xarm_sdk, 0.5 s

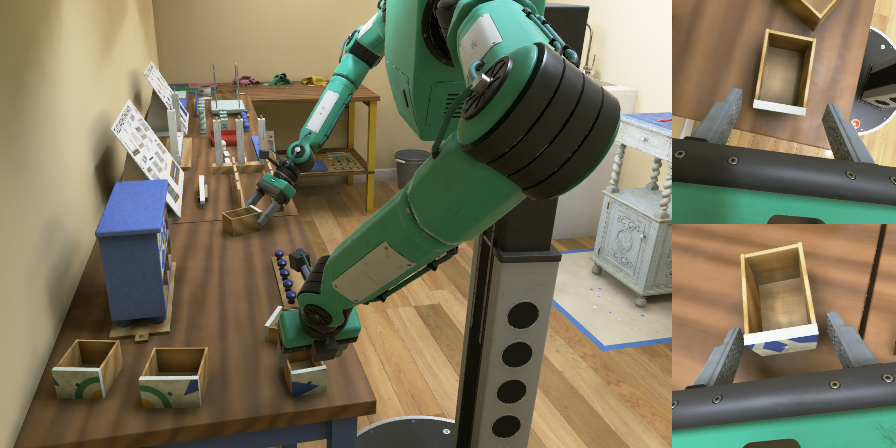R 449 -388 34, 63 40 -67, 53 -85 -1, 80. L 321 318 80, 12 -53 -84, -98 -22 0, 79. Base. Camera 343 1092 625, -7 -92 -39, -100 7 1
right.set_servo_cartesian([449.2, -388.0, 33.9, -179.5, -48.0, 31.6])
right.set_gripper_position(618)
left.set_servo_cartesian([320.8, 318.1, 80.5, 180.0, -33.2, -77.5])
left.set_gripper_position(610)
base.move(0.0, 0.0, 0.0)

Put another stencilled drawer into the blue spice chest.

right.set_servo_cartesian([450.1, -387.5, 30.1, -179.5, -48.0, 31.6])
right.set_gripper_position(371)
left.set_servo_cartesian([320.7, 318.1, 80.5, 180.0, -33.3, -77.5])
